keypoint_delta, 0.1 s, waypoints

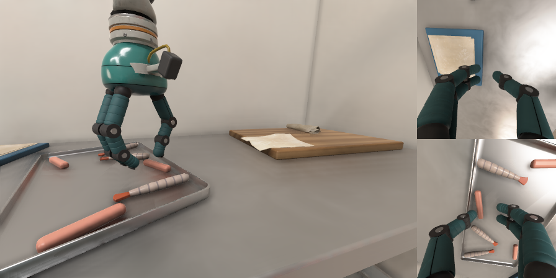R -100 73 245, 0 100 0, -58 0 -81, 35, tips 0 -26 145, 12 26 146, -12 26 147. L -423 22 203, -6 98 20, 29 21 -93, 21, tips 0 20 145, 12 -19 147, -12 -18 147. Base. Head -18 12. Camera 957, 0 21 98, 100 0 0

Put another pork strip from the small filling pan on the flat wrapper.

R500503500502500504498500496t500500500i500500500m500500500 L500500500502501496499499505t500500500i500500500m500500500 B500500500
